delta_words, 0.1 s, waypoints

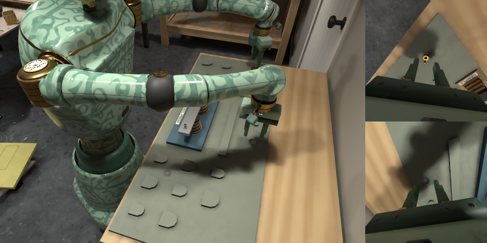R 225 629 586, 0 100 0, -95 0 31, 39. L 313 624 1017, 0 100 0, 24 0 -97, 37. Base. Camera 686, 0 70 71, 100 0 0

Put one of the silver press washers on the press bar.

R down 2 near 1 tipaway 0 L right 0 B500500500
